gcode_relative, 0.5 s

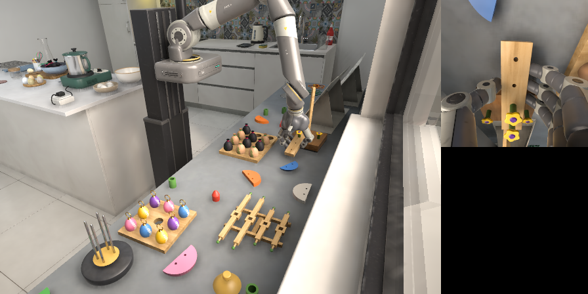R 567 87 857, 0 32 -95, -99 10 3, 39, tips 0 -32 176, 30 30 178, 0 30 178, -30 30 178. Base. Camera 840 -1044 1451, -45 76 -48, 87 49 -3

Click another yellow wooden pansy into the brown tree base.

G91 G1 X-0.3 Y-2.2 Z5.8 A0.0 B0.0 C0.0 S24.6
